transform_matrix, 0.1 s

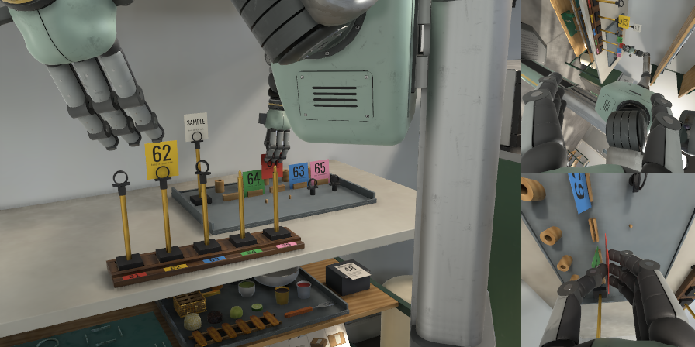R 404 -711 131, 10 12 -99, -69 73 2, 0, tips 0 -8 145, 23 7 146, 0 6 147, -23 5 146. L 206 365 496, 11 -87 -47, 24 -44 87, 126, tips 0 76 145, 23 -74 147, 0 -74 147, -23 -74 147. Base. Camera -89 827 527, 32 -91 -27, -95 -32 -3
right matrix: -0.720 -0.687 0.098 0.404 -0.677 0.726 0.124 -0.711 -0.157 0.023 -0.987 0.131; gripper: 0.000; thumb: 0.000 -0.008 0.145; index: 0.023 0.007 0.146; middle: 0.000 0.006 0.147; ring: -0.023 0.005 0.146
left matrix: 0.965 0.238 0.108 0.206 0.206 -0.439 -0.874 0.365 -0.161 0.866 -0.473 0.496; gripper: 0.126; thumb: 0.000 0.076 0.145; index: 0.023 -0.074 0.147; middle: 0.000 -0.074 0.147; ring: -0.023 -0.074 0.147
base: 0.000 0.000 0.000

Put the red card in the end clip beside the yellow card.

right matrix: -0.719 -0.689 0.091 0.413 -0.677 0.724 0.133 -0.672 -0.158 0.034 -0.987 0.141; thumb: 0.000 0.003 0.140; index: 0.023 0.003 0.144; middle: 0.000 0.000 0.144; ring: -0.023 -0.001 0.144
left matrix: 0.965 0.238 0.108 0.206 0.206 -0.438 -0.875 0.365 -0.161 0.867 -0.472 0.496
